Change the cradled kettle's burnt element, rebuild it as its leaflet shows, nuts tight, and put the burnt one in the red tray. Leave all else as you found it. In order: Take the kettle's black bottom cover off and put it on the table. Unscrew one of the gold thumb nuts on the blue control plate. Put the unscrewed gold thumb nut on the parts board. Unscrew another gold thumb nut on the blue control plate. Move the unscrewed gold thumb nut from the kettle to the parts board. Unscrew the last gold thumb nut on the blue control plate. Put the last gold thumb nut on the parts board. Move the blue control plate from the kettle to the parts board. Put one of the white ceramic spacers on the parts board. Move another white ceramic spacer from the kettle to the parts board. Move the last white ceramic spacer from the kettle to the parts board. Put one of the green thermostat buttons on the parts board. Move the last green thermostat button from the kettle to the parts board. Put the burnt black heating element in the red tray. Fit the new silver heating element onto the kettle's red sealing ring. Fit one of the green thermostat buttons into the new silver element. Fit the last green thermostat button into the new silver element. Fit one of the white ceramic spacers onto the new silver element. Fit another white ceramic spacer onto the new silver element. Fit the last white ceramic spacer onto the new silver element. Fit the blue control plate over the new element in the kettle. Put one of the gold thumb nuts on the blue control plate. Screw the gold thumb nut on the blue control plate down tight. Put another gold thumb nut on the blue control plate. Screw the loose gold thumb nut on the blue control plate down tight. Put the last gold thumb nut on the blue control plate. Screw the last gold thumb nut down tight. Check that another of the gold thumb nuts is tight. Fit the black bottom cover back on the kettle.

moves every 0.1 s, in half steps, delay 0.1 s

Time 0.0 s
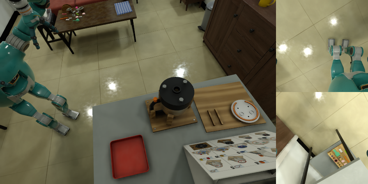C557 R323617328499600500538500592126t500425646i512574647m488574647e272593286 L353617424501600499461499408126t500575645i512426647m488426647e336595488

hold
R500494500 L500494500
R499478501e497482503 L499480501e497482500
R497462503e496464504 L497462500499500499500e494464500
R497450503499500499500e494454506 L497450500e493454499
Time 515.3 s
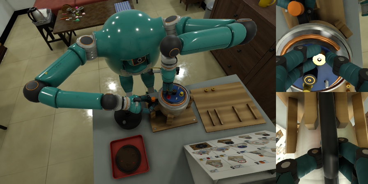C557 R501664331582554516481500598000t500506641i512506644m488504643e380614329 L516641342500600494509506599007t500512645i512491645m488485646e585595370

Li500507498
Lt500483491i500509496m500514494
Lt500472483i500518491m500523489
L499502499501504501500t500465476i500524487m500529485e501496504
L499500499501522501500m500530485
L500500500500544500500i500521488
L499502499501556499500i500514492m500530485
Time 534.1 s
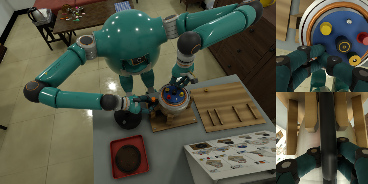C557 R500665331582554516481500598000t500504643i512509647m488505645e380615329 L530638343500600500401500485000t500503643i512496645m488496646e592588383

Ri500495498 L503516489500620500500t500493497i500507498m500506497e504520490
Rt500507496i500493496m500493496 L502516490500620500500e503518492
L500516489500620500500
Rm500493497 L500516489500620500500
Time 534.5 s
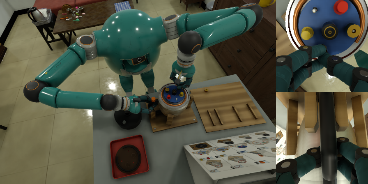C557 R500665331582554516481500598000t500504643i512509646m488505645e380615329 L530638343500600500426500567000t500503644i512497645m488497645e593591382

Ri500495498m500492496 L499516493501620501500e503518492
L499514496501620499500
Rt500508496 L500514497501620499500
Ri500495498 L501514499501620499500
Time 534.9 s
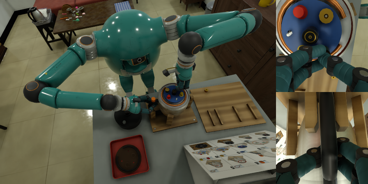C557 R500665331582554516481500598000t500504643i512509647m488505645e380615329 L530638342500600499495501600000t500503644i512497645m488497645e593593380

L503514500500604500500e501520493
Rm500491496 L503514500501576499500e501512496
L503514500501558499500e501506499
L503514500501550499500e501512496
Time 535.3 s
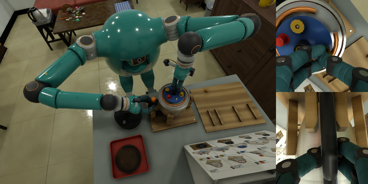C557 R500665331582554516481500598000t500504643i512509647m488505645e380615329 L530638342499600499567501574000t500503644i512497645m488496645e593597379

Ri500495498 L504514501501548499500e504530490
Rt500508495 L506506500501536499500e500538483
L506492500501518499500
L503488500t500494497m500505498
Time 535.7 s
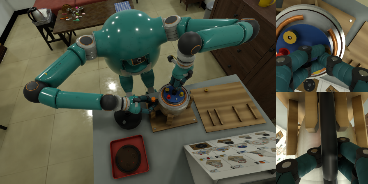C557 R500665331582554516481500598000t500504643i512509647m488505645e380615329 L530638342499600500585501553000t500503644i512496645m488496645e593601377

Lt500493497m500506498
hold
L499500499
Lt500492496i500507497
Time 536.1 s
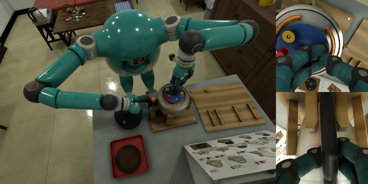C557 R500665331582554516481500598000t500504643i512510647m488505645e380615329 L530636342499600500586501551000t500503644i512497646m488496646e593601376

Ri500496498 L499498499500470497500
L499494499500422497500t500493496
L497494500500390497500
L499498501500382500500e500478511
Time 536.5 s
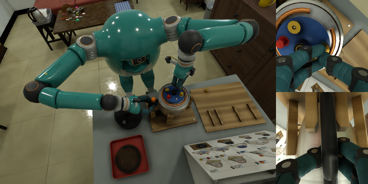C557 R500665331582554516481500598000t500504643i512510647m488505645e380615329 L530636342501600500561500579000t500503644i512497646m488496646e593600376

L500500500500382500500t500492496m500506497
L500500500500382500500
L499500499499382499500e501484510
Rm500490495 L497500500499382499500
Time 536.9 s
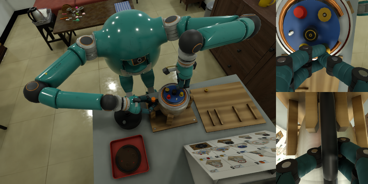C557 R500665331582554516481500598000t500504643i512510647m488505645e380615329 L530636342500600501466500594000t500503644i512497646m488497646e593595379

L499500501500382500500e498478513
L499500501500380500500
L499500499499382499500
L499500499500382497500
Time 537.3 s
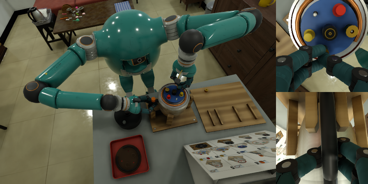C557 R500665331582554516481500598000t500504643i512510647m488505645e380615329 L530636342500600500406500533000t500503644i512497646m488497646e593591381

L500500500500382500500e500484511
L499500501500380500500
Ri500495499 L499500501499382499500
Rt500506497i500492497m500492497 L497500500499382499500e497480511
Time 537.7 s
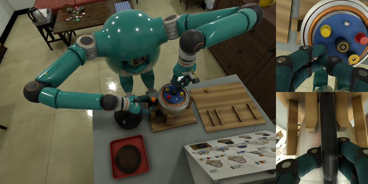C557 R500665331582554516481500598000t500504643i512510647m488505645e380615329 L530636342499600500415499448000t500503644i512497646m488497646e592588383

Rt500507496i500494498m500491496 L499500499500382500500
L499498499500382500500
Ri500495498 L500500500501382499500
L499500501501380499500e494482508
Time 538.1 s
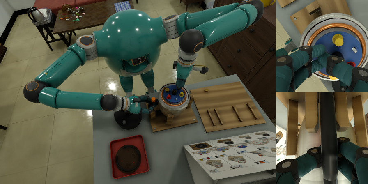C557 R500665331582554516481500598000t500504643i512510647m488505645e380615329 L530636342499600499476499403000t500503644i512497646m488497646e592586384

L497500500499380499500
L497498500499382499500
L500500500500384500500e494482508
L499500499501382499500
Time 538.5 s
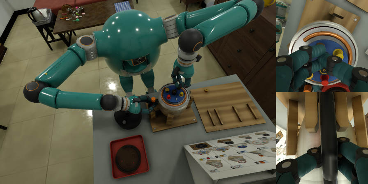C557 R500665331582554516481500598000t500504643i512510647m488505645e380615329 L530636342500600499568500427000t500503644i512497646m488497646e591581386

L499500499500380497500
L499500499499382499500
L499502501500396500500e496484510
L499506501500418500500
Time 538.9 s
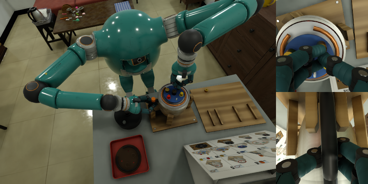C557 R500665331582554516481500598000t500504643i512510647m488505645e380615329 L530636342500600499600500495000t500503644i512497646m488497646e590579387

L497508500500432500500
Ri500496498 L499510499500438500500e490480510
L500510500500460500500e489478511
L499512501499490499500e493488504
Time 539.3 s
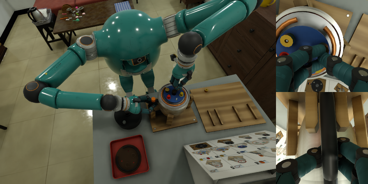C557 R500665331582554516481500598000t500504643i512510647m488505645e380615329 L530638342500600500590500544000t500503644i512497646m488497646e588576389

L499514501500542500500e500504497
L500516500503592500500
Rt500508495m500490495 L500516500503616500500e516536482
L503516500500620500500
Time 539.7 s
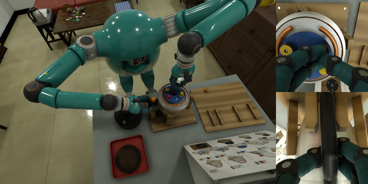C557 R500665331582554516481500598000t500504643i512510647m488505645e380615329 L530638342500600500600500493000t500502644i512497645m488497646e589577388

L503516500500622500500
L504514499500622500500
L504514499501620499500e509520492
Ri500496499 L506514497501622499500e507518493
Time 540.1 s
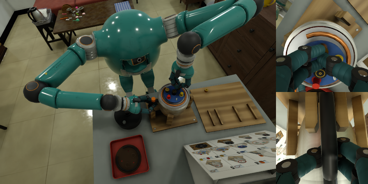C557 R500665331582554516481500598000t500504643i512510647m488505645e380615329 L529638342500600499558499418000t500502643i512496645m488496646e591582386

L506514497500622500500e507520493
L507514496500620500500e509522494
L506514494500622500500e507520493
L504514496500622500500e506520492
